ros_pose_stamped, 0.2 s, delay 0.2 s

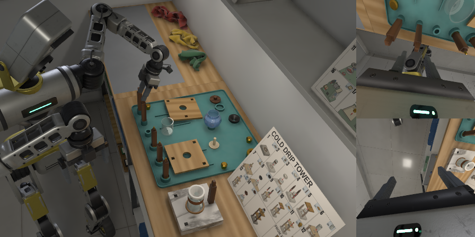R 403 4 361, 0 0 -100, 0 100 0, 110. L 53 439 186, -14 -35 -93, 93 -36 0, 46. Base. Camera 1059 -234 1205, -54 48 -69, 63 77 4
right_pose: {position: {x: 0.4034, y: 0.0042, z: 0.3613}, orientation: {x: 0.000, y: 1.000, z: 0.000, w: 0.000}}
right_gripper: {position: 0.1100}
left_pose: {position: {x: 0.0532, y: 0.4386, z: 0.1859}, orientation: {x: 0.810, y: 0.554, z: -0.157, w: 0.107}}
left_gripper: {position: 0.0461}
base: {forward: 0.0000, left: 0.0000, turn_left: 0.000}

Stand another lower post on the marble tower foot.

right_pose: {position: {x: 0.4034, y: 0.0044, z: 0.3614}, orientation: {x: 0.000, y: 1.000, z: 0.000, w: 0.000}}
left_pose: {position: {x: 0.0535, y: 0.4398, z: 0.1366}, orientation: {x: 0.812, y: 0.552, z: -0.159, w: 0.103}}
